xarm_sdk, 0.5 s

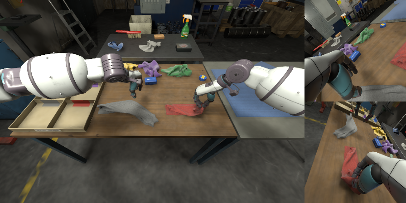R 618 -295 880, -11 -20 -97, 48 85 -23, 0, tips 22 53 151, 30 73 154, 6 71 153. L 672 91 934, -1 0 -100, -96 29 1, 44, tips 22 -25 154, 30 -90 155, 6 -90 155. Base. Head 0 50. Camera 206 0 1407, 64 0 -77, 0 -100 0
right.set_servo_cartesian([617.6, -294.9, 879.5, -166.9, 0.2, 150.4])
right.set_gripper_position(0)
right.move_thumb(22.0, 52.9, 151.0)
right.move_index(30.4, 72.7, 153.6)
right.move_middle(6.3, 71.4, 153.3)
left.set_servo_cartesian([672.0, 91.3, 934.2, 179.6, 0.0, -106.7])
left.set_gripper_position(316)
left.move_thumb(21.6, -25.4, 153.5)
left.move_index(30.0, -90.1, 154.8)
left.move_middle(5.9, -90.1, 154.5)
base.move(0.0, 0.0, 0.0)
head.move(0.1, 50.4)

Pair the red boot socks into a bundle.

right.set_servo_cartesian([619.4, -290.7, 883.6, -164.9, -0.1, 151.6])
right.move_thumb(25.0, 73.7, 142.0)
right.move_index(29.5, 57.4, 147.6)
right.move_middle(6.4, 64.5, 150.4)
left.set_servo_cartesian([671.6, 91.1, 934.4, 179.6, 0.0, -106.7])
left.set_gripper_position(314)
left.move_thumb(21.7, -25.3, 153.5)
left.move_index(30.0, -90.2, 154.8)
left.move_middle(5.9, -89.9, 154.5)
base.move(0.0, -0.1, 0.0)
head.move(-0.1, 50.3)
